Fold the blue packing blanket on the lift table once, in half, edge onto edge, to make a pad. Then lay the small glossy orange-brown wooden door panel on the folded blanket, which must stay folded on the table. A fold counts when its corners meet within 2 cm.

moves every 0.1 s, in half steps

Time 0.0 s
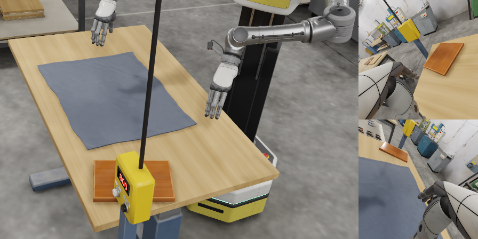C536 R456734702500600500470500405104t509490633i525612635m507613635r489613631e477644805 L562731596500600500530500595104t509510633i525388635m506387635r489387631e654654620

R503496501 L503498501
L501498504
L497498510503498503500
L489500521510496509500e490500502
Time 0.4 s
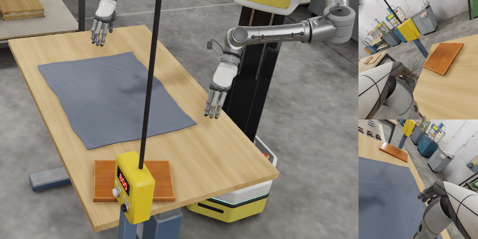C536 R456734702500600500470500405104t509490633i525612635m507613635r489613631e476643805 L561731597499600502529498596104t509510633i525388635m506387635r489387631e654655620

R503498503 L480502533518494513500e488500502
L470500545523490517500e486502503
L460498558532486522500e484504504
L452494567538482526500e478502504
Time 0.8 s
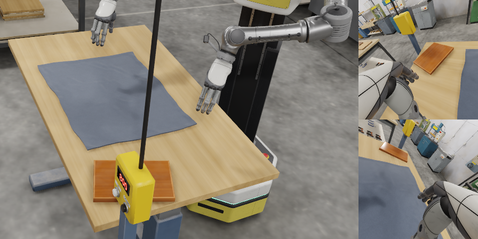C536 R456734703500600500470500405104t509490633i525612635m507613635r489613631e477644805 L553732608484597520522484596104t509510633i525388635m506387635r489387631e651654621

L443488577545476530500e481504505
L436478586553470534500e479506506
L427466589560464535500e475504507
L420454590566460535500e473506508
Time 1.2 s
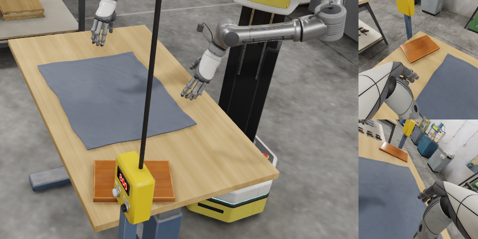C536 R456734703500600500470500405104t509490633i525612635m507613635r489613631e477644805 L537726627456576547508451587104t509510633i525388635m506387635r489387631e647654622

L414440583573454535500e469504509
L411426572581446534500e469502509
L409414560587440532500e466502511
L409408543592436530500e468510512
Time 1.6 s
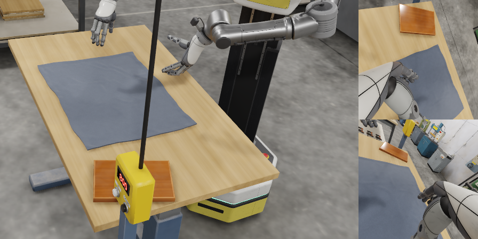C536 R456734703500600500470500405104t509490633i525612635m507613635r489613631e477644805 L516709641422531554496411546104t509510633i525388635m506387635r489387631e640654624

L410404523597432526500e464508513
L414404498602428522500e467508514
L418412475605424518500e463506516
L426424455608422515500e464510518
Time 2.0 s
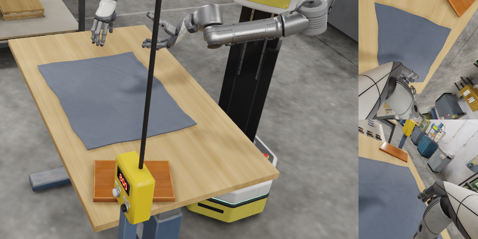C536 R456734703500600500470500405104t509490633i525612635m507613635r489613631e477643805 L496689637401492512504404473104t509510633i525388635m506387635r489387631e633653626

L438440438611420512500e464510518
L451460426612420509500e464508518
L462482420612420507500
L474502418610420504500
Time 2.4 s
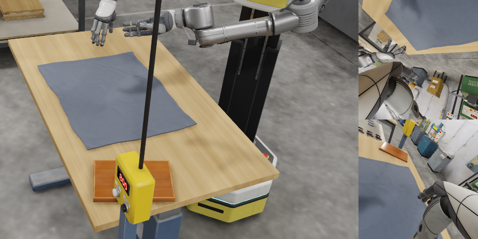C536 R456734703500600500470500405104t509490633i525612635m507613635r489613631e476643805 L486683619412503452540450423104t509510633i525388635m506387635r489387631e626654630

L486522422608422502500
L497538429603422502500
L505552440601424501500e463508522
L515560456596426498500
